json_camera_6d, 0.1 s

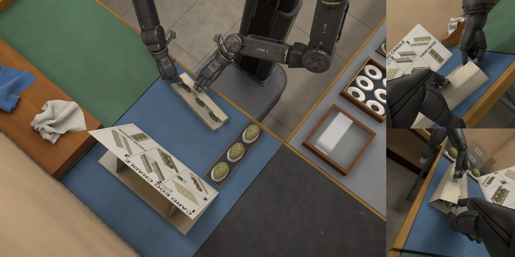R -85 -207 1554, 1 33 94, 49 82 -29, 0, tips 28 66 79, 24 92 102, 5 34 54, -8 32 49, -18 31 46. L 44 -185 1513, -17 44 88, 73 -54 41, 79, tips 12 7 104, 18 -85 106, 4 -85 105, -11 -86 102, -23 -85 87. Base. Camera 1419, 1 -31 -95
{"right": {"position": [-0.085, -0.207, 1.554], "rotation": [0.873, -0.463, 0.154, 0.488, 0.822, -0.295], "gripper": 0.000, "thumb": [0.028, 0.066, 0.079], "index": [0.024, 0.092, 0.102], "middle": [0.005, 0.034, 0.054], "ring": [-0.008, 0.032, 0.049], "little": [-0.018, 0.031, 0.046]}, "left": {"position": [0.044, -0.185, 1.513], "rotation": [-0.660, -0.714, 0.232, 0.733, -0.545, 0.408], "gripper": 0.079, "thumb": [0.012, 0.007, 0.104], "index": [0.018, -0.085, 0.106], "middle": [0.004, -0.085, 0.105], "ring": [-0.011, -0.086, 0.102], "little": [-0.023, -0.085, 0.087]}, "base": [0.000, 0.000, 0.000]}

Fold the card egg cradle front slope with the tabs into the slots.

{"right": {"position": [-0.087, -0.207, 1.561], "rotation": [0.871, -0.466, 0.156, 0.491, 0.827, -0.273], "gripper": 0.000, "thumb": [0.028, 0.066, 0.079], "index": [0.023, 0.082, 0.105], "middle": [0.005, 0.033, 0.054], "ring": [-0.008, 0.032, 0.049], "little": [-0.018, 0.032, 0.045]}, "left": {"position": [0.043, -0.185, 1.515], "rotation": [-0.659, -0.716, 0.232, 0.735, -0.546, 0.403], "gripper": 0.080, "thumb": [0.013, 0.007, 0.104], "index": [0.018, -0.086, 0.106], "middle": [0.004, -0.086, 0.105], "ring": [-0.011, -0.086, 0.102], "little": [-0.023, -0.085, 0.087]}, "base": [0.000, 0.000, 0.000]}
